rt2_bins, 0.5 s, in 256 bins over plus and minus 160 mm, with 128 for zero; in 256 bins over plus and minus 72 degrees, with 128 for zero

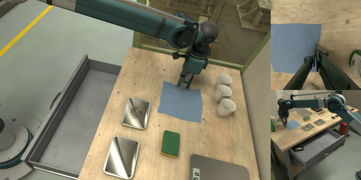R 621 993 175, 0 0 -100, -69 72 0, 2. Camera 974 412 870, -49 39 -78, 53 84 9

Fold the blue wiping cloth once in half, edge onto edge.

0 142 113 164 135 135 128 255
